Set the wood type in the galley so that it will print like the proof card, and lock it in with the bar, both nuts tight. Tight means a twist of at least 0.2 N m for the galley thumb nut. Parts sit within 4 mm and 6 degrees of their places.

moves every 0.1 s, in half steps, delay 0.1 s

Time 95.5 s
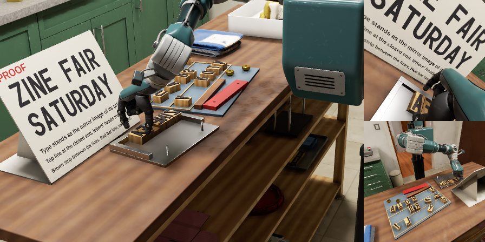C524 R465651583500600500417500556031t515516624i515579625m507544566r491541558l479540553e517577642

R503480507m499500506r500500503l500499505
R506488520500498500500m499499505r500500502
R510490539500494500500r500500502l501500504
R513490554500492500500r500500502
R515490571500490500500r500500502e550484562
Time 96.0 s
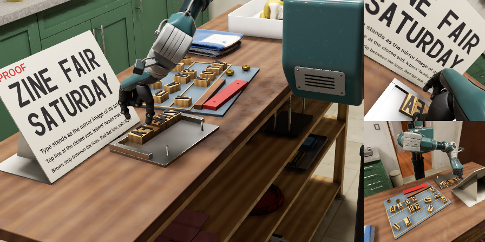C524 R466647589500600500416500554030t515516624i515578625m506543574r490541564l479539559e522574649

R517490583500490500500
R520490594500488500500
R523494599500488500500
R523496601500486500500e589494572
R521496601500486500500
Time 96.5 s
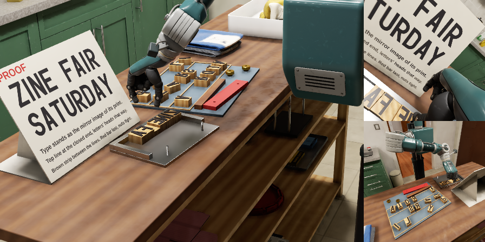C524 R471645612500600500411500545030t515516624i515578625m506543574r491541565l479539560e541572668

R522498599500486500500
R522500599500488500500
R522498599502488500500e592502540
R521498601502488500500
R523498599500486500500
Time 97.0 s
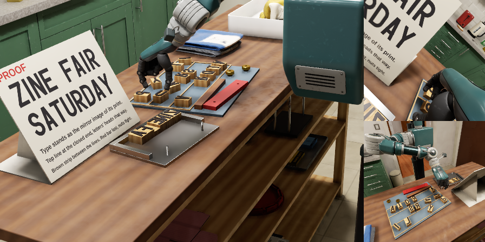C524 R476645637500600500406500534030t515516624i515578625m506543574r491541565l479539560e564572680

R525500602500486500500e585506525
R526500598500486500500
R524500595500488500500
R526502596500488500500
R527502600502486500500
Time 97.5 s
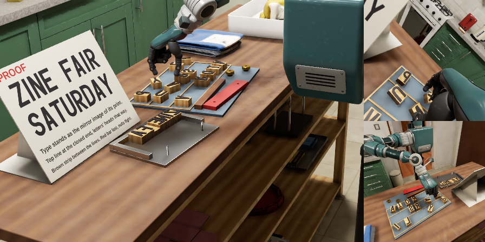C524 R482645663500600499403500523030t515516624i515578625m506543574r491541565l479539560e583575684

R525500600502486500500e547506502
R520498598500486500500
R518496598500486500500
R520496598500486500500
R523500601502488500500
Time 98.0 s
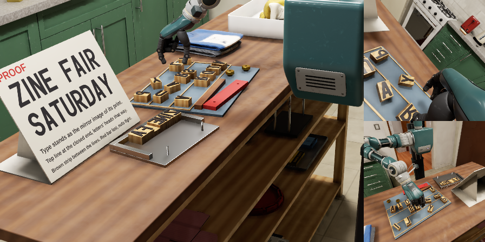C524 R487645689500600499401500512030t515516624i515578625m506543574r491541565l479539560e592577685

R523502601502488500500
R522506595502486500500e491516502
R520508586502486500500
R517508571502488500500
R514510556500492500500
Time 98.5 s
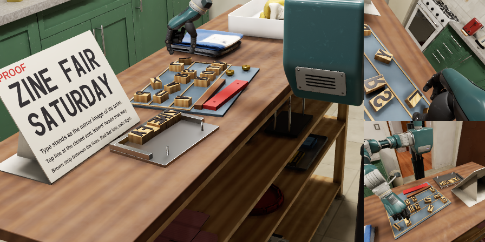C524 R492647713500600500400500501030t515516624i515578625m506543574r491541565l479539560e590582685

R511508541500494500500
R506510528502496500500
R503516513
R499520504
R500520498
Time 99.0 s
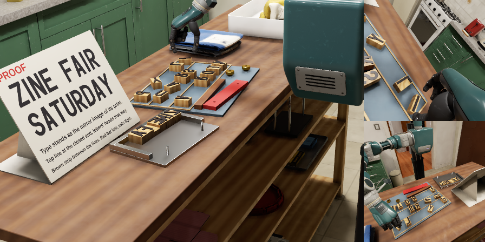C524 R494650722500600500400500497030t515516624i515578625m506543574r491541565l479539560e588585685

R501514496
R503508497
hold
hold
hold
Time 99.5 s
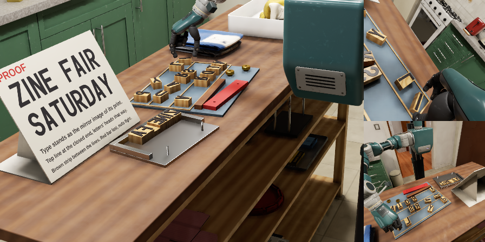C524 R494653722500600500400500497030t515516624i515578625m506543574r491541565l479539560e587586686

hold
hold
R501496496
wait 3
R501502496
R501506494500500498500
R501508494
R501508494
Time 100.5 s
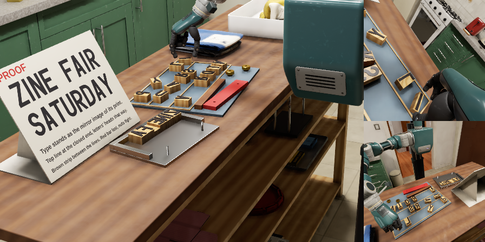C524 R494654722500600500400500497030t515516624i515578625m506543574r491541565l479539560e587586685

R501508496
R498508498
R500506498
hold
R503500497
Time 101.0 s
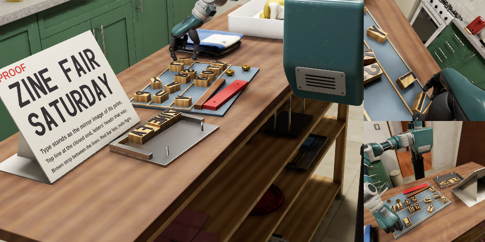C524 R494656722501600500400501497030t515516624i515578625m506543574r491541565l479539560e586587685

hold
R501498496t500505500i500495500
hold
Rt500505500i500495500
Rt500504500i500495500
Rt500503499i500496499
Rt501507499i501492499m500500498r500500498l500500498
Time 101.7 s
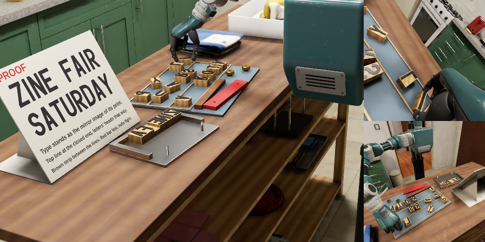C524 R494656722501600500400501497024t515520624i515573625m506543573r491541565l479539559e586587685

Rt501511498i502489498m501500497r500500497
Rm501500497l501500497
Rt501512498i501488498m500500497r499500497
Rm500500497r499500497l501500498
R501494496m500500497l500500498
R503488497i501489498m500500497r500501497l500500498
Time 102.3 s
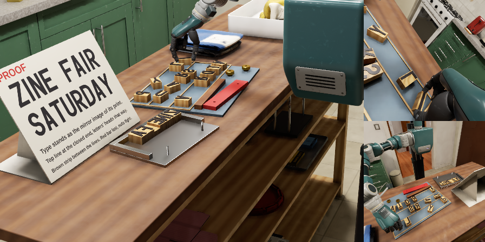C524 R494656722501600500400501497023t515520624i515572625m506543568r490540560l479539555e586587685

R503480497500500502500
R503472497m500500497r500501497l500501498
R499464496e498484500
R497460493
R495468485m500501498r500501499l500501498
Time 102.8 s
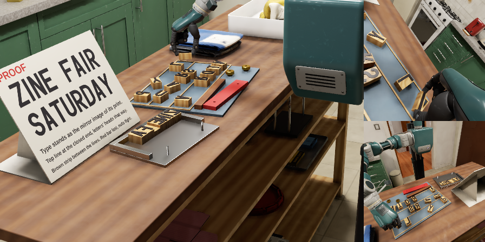C524 R494649722500600500400500497023t515520624i515572625m506543564r490541557l479540553e588584686

R495482474500502498500
R490486459500506500500
R486488444500508500500
R482488422500510500500
R480488406500510500500e509476498
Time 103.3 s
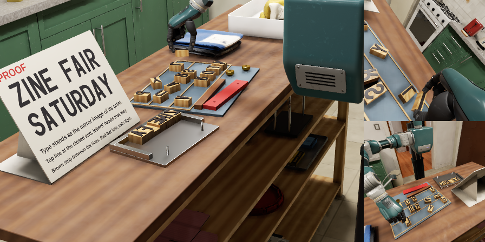C524 R491646711500600500400500502023t515520624i515572625m506544563r490542556l478541551e591581685

R478490395500512500500
R479492391500512500500
R479494391500514500500
R478498393500514500500
R476496393498514500500e468478497
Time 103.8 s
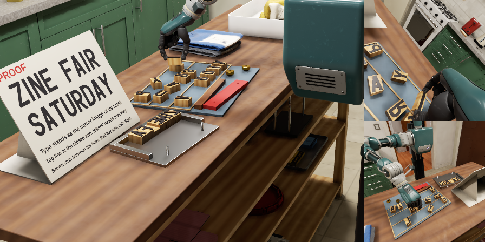C524 R486644685500600500401500512023t515520624i515572625m506544563r490542556l478541551e589575685

R476492393498514500500
R479494391500514500500
R481502391500514500500
R481504391500514500500e439490489
R478502395500514500500
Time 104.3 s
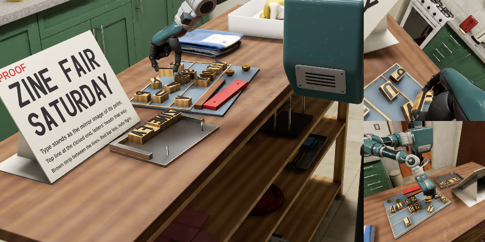C524 R480644658500600500403500524023t515520624i515572625m506544563r490542556l478541551e577572683

R477498391500512500500
R476496386498512500500e415490475
R478500387500514500500
R479500391500514500500
R478500393500514500500e409496456
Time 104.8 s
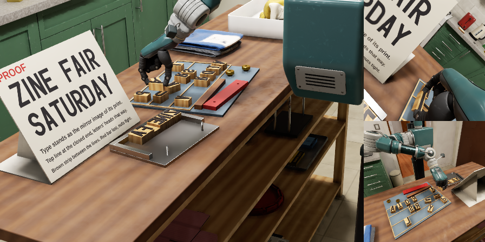C524 R474644631500600500406500535023t515520624i515572625m506544563r490542556l478541551e555570676

R477498397500512500500
R475496396500512500500e409494439
R476498394500514500500
R477502391500514500500
R479508391500514500500e415508418
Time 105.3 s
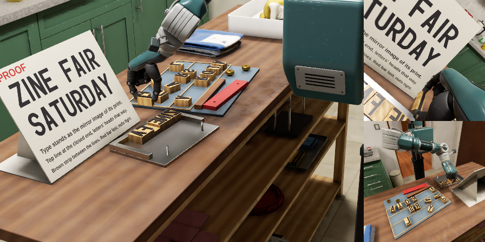C524 R468644605500600500411500546023t515520624i515572625m506544563r490542556l478541551e532569660

R480506395500512500500
R483504400500512500500
R484506413500510500500
R485506427500508500500e459510434
R491508449500506500500
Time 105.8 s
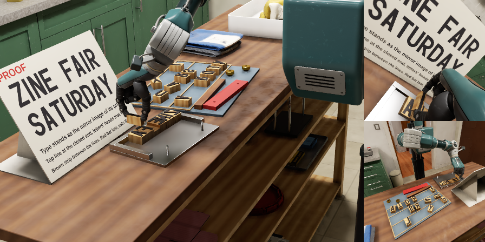C524 R464646582501600500416501554023t515520624i515572625m506544563r490542556l478541551e517572641

R495506466
R498512483500502502500
R497516495
R498518500
R500512500
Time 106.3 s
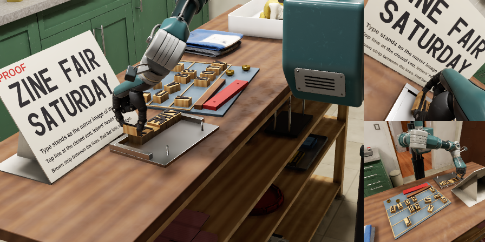C524 R462649578500600500417500556023t515521624i515572625m506544563r490542556l478541551e514574636

R502508498
hold
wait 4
R500500500
hold
hold
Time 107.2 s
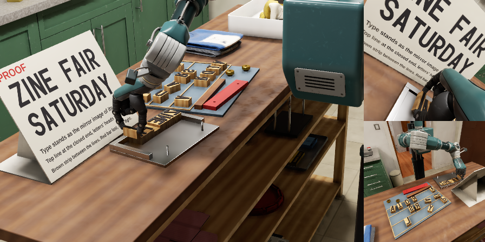C524 R462650578500600500417500556023t515521624i515572625m506544563r490542556l478541551e514575636

R502500498
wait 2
R502504500
R502510500
R502514500500500498500
R500514500
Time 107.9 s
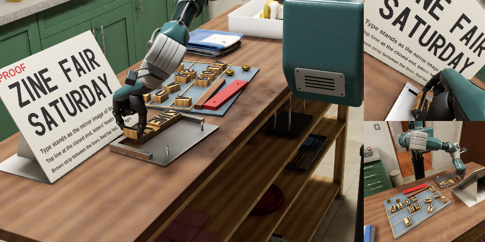C524 R462652578500600500417500556023t515521624i515572625m506544563r490542556l478541551e514576637

R500514500
R500516498
R500512498
R502510498
R504506501
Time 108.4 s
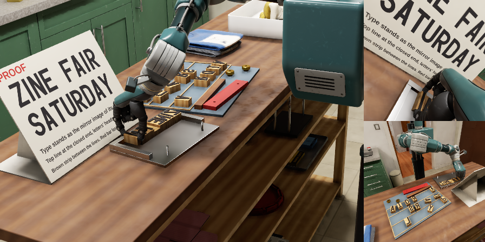C524 R462655579500600500417501556023t515521624i515572625m506544563r490542556l478541551e514578636

R503504503
Re500496500
R502504502
hold
Rt501509499i501492499r500501499
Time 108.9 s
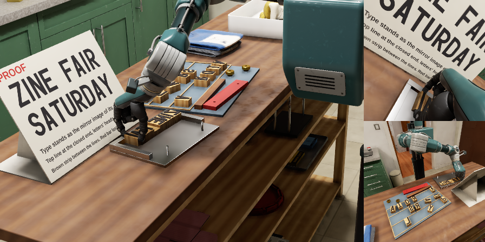C524 R462656579500600500417500556023t515520624i515572625m506544563r490542556l478541551e514578637

R502502500t500503500i500497500r500501500
Rt500499500i500501500r500499500
Ri500502500r500499500
Rt500499500i500503500
Rt500499500i500504500
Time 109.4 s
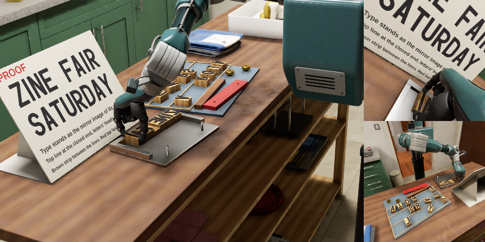C524 R463656579500600500417500556026t515518625i516572625m506544563r490542556l478541551e514578637

Rt500498499i499505500
Ri499506500
Rt500499500
Ri500505501
hold
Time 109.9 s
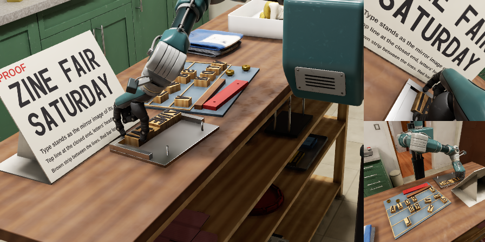C524 R463656579500600500417500556030t515516624i515578626m506544563r490542556l478541551e514578637

hold
R500498498
R500490498500500500500
R502480498
R504470499i500498500m500499504r500499502l500500502
R504468499m500498507r500499506l500499503
R500468498m500498507r500500505l501498506
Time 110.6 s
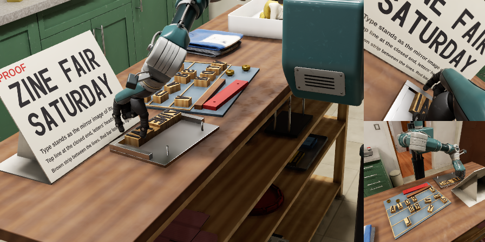C524 R463652579500600500417500556031t515516625i515579626m506544565r490541557l478541552e515575638

R502476500500496500500m500500506r500499503l500499504
R505486505500492500500m500501504r500500502l500500503
R510492512500486500500m500501503r500500502l500500502
R512492519500478500500r500500503e521486533
R514494530500472500500l500500502
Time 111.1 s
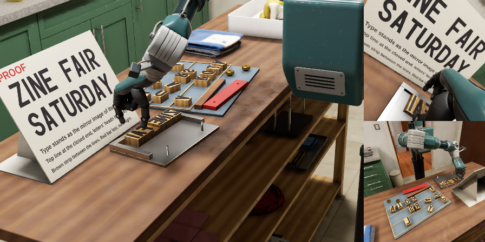C524 R464647581500600500413500550030t515516625i515578626m506543573r490541563l478539558e518572642

R517494534500466500500m500500501r500500502l501500501
R518496539500462500500l501500501
R518496539500460500500
R518496539500460500500e555490559
R518494539500458500500
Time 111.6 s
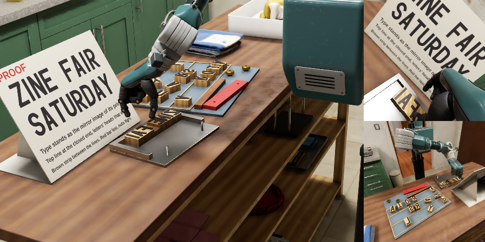C524 R468646591500600500402500521030t515516625i515578626m506543574r490541566l479539559e529570657

R519494537500458500500
R519496537500460500500
R521498535500460500500e556492543
R521498535500460500500
R521498535500458500500
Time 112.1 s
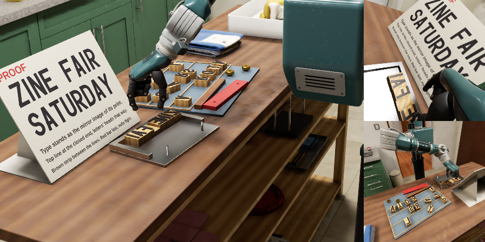C524 R472645601500600500401500485030t515516625i515578626m506543574r490541566l479539559e543568669

R519502537500458500500
R519502537500458500500e544484522
R521500537500460500500
R519498535500460500500
R519498537500458500500
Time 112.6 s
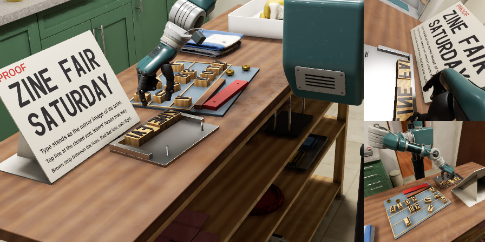C524 R477645611500600500413500451030t515516625i515578626m506543574r490541566l479539559e555565674

R517498534500458500500
R519500535500458500500
R521502535500458500500
R521502537500458500500
R519500537500458500500
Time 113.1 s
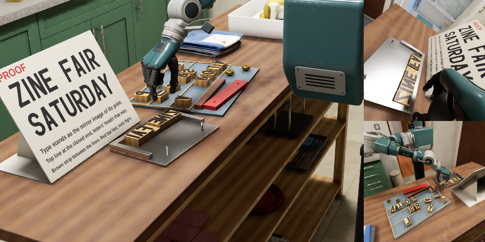C524 R482645621500600500435500424030t515516625i515578626m506543574r490541566l479539559e563574680

R519500537500458500500
R520500539500458500500
R520500539502458500500e503518503
R518500539502458500500
R519498537500458500500
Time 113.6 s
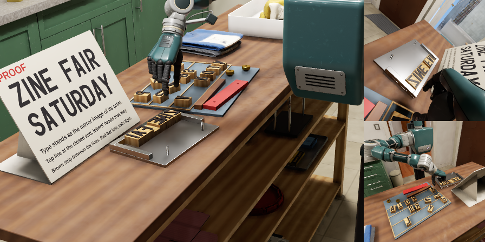C524 R486645631500600500466500406030t515516625i515578626m506543574r490541566l479539559e566581682

R519498537500458498500
R521498537500458498500
R521498535502458500500
R521498535502460500500e491500496
R519498535502460500500
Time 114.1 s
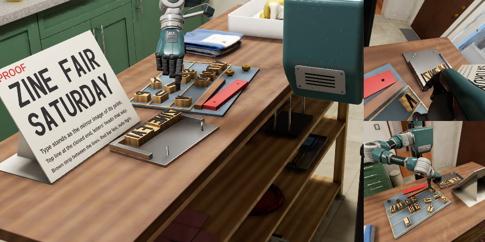C524 R491645641500600499502499400030t515516625i515578626m506543574r490541566l479539559e565583681

R519498535500458498500
R519500537500458498500
R518504539500460498500e483498494
R520502539502460500500
R521500537502458500500
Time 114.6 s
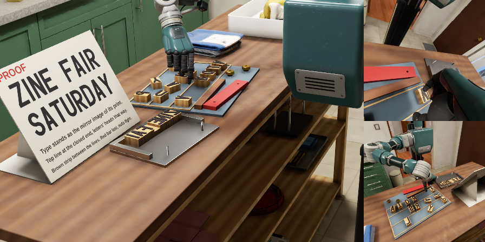C524 R495645651500600499537499407030t515516625i515578626m506543574r490541566l479539559e561583680

R521502537502458500500
R520502539500460498500
R520504539500460498500
R521504537502458498500
R521504535502458500500e493492496
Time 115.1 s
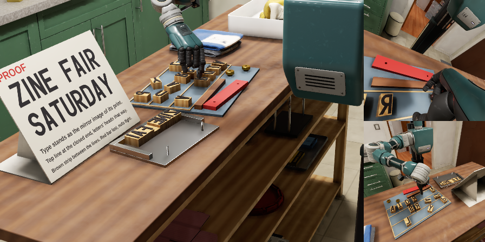C524 R500646661500600499567499426030t515516625i515578626m506543574r490541566l479539559e559584680

R521504533500460500500
R519504535500462500500
R517504534502464498500
R514506530502468498500
R510504521500474500500
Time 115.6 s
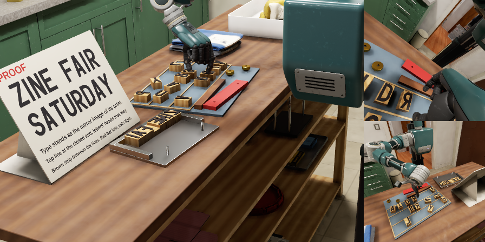C524 R505648671500600500588500453030t515516625i515578626m506543574r490541566l479539559e559583679

R507504514500480500500
R507506508502488500500
R506512501502494500500
R503518497
R501514496
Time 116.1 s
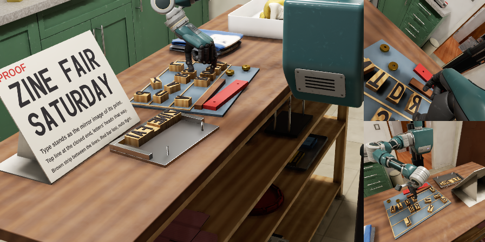C524 R506650674500600500593500464030t515516625i515578626m506543574r490541566l479539559e559584680

hold
hold
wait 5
R500502498
R498508498
hold
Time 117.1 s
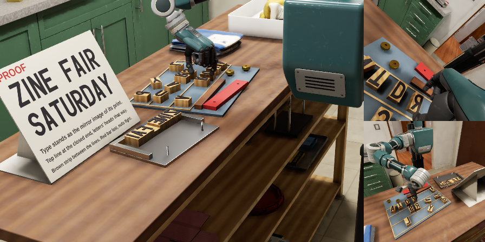C524 R506652674500600500593500464030t515516625i515578626m506543574r490541566l479539559e559585679

hold
hold
R503502497
R505506495
R505512495
R503514497
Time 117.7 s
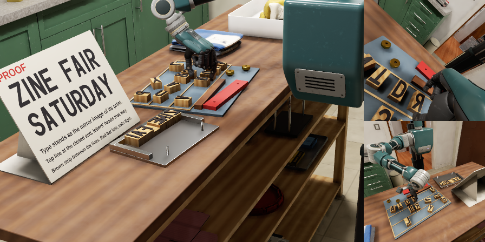C524 R506654673500600500593500464030t515516625i515578626m506543574r490541566l479539559e559586680

R500512498
R501510496
R501508496
R503506497
hold
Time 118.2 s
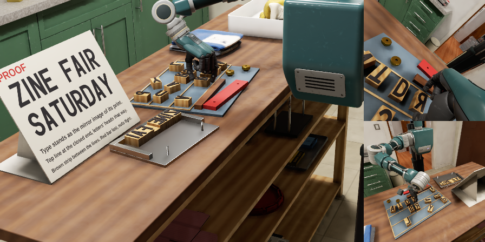C524 R506657673500600500593500464030t515516625i515578626m506543574r490541566l479539559e559587679

hold
hold
Rt500505500i500494500
hold
Rt500505500i500493500
Rt500501500i500497500
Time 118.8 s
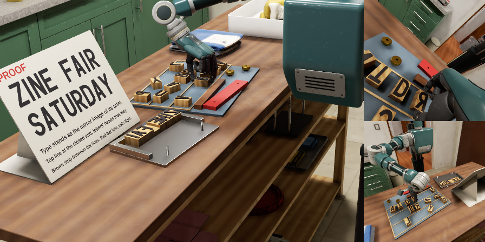C524 R506657673500600500593500464024t515519625i515573626m506543574r490541566l479539559e559587679

Rt500505499i500493498m500500499
Rt501509498i501489497m500500497r500500497l500500497
Rt501512497i501488497
Rt501513498m500500497r500500497
Rm500500497r500500497l501500498
Rm500500497l501501498
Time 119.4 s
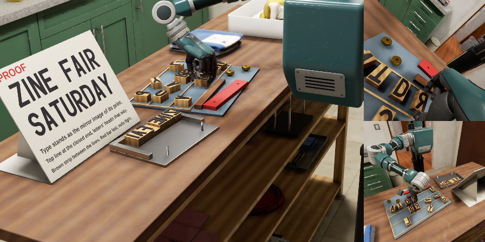C524 R506657673500600500593500464023t515519624i515571625m507543571r490541562l479539557e559587679

Rm500500497r499500497l500500498
Rm500500497r499500497l500500498
hold
Rm500500497r500501498l500501498
R500494498
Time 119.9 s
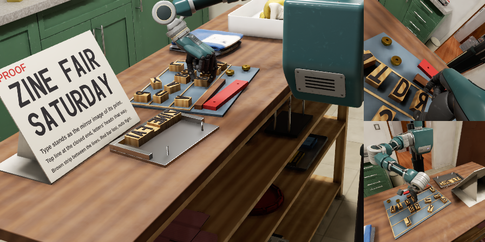C524 R506657673500600500593500464023t515519624i515571625m507543566r490540558l479540553e559587679

R500488498500498500500
R500476498t500512498m500501498r500501499l500501499
R502468498
R502464498
R500466498i502489498m500501500r500501499l500500499
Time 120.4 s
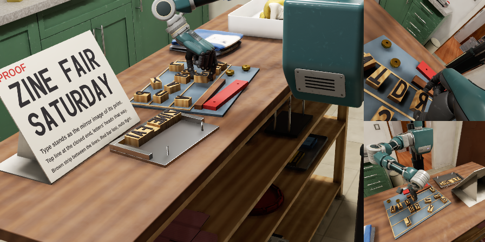C524 R506652673500600500594500465024t515519624i515571625m507544563r490542557l478542552e560585680

R497476493500504500500
R496484489500510498500
R492490480500516498500e493494496
R489490473500522500500
R487492466500528500500
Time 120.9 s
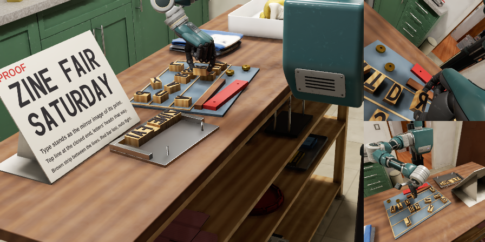C524 R505648671501600500591499458024t514519624i515571625m507545563r490543556l478542551e559583679

R486492462500534500500
R482492459500538500500
R480492459500540500500
R479492456500540500500e500498498
R479492456500540502500
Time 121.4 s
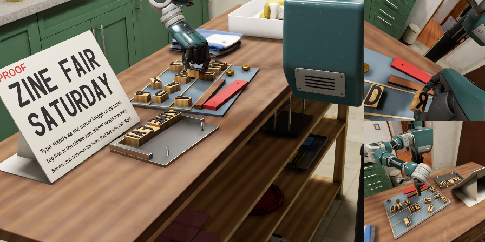C524 R501646662501600500573499432024t514519624i515571625m507545563r490543556l478542551e558584679

R481490457500542502500
R483492457500542500500
R481498455500542500500
R479498455500540500500
R479498455500540502500e509496504
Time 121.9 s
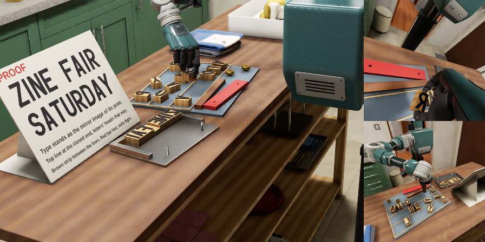C524 R496645652501600500544500410024t514519624i515571625m507545563r490543556l478542551e560584680

R481498457500542502500
R481498457500542502500
R481498455500540500500
R479496455500540500500
R481496455500542502500t502512498e510492502
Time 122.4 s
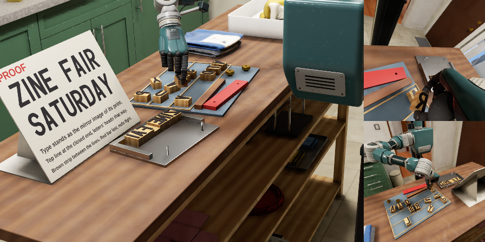C524 R490644641501600500511500401024t514519624i515571625m507545563r490543556l478542551e562583681

R483500457500542502500
R483500457500542502500
R481500457500540500500
R481500457500540500500
R481498455500540500500
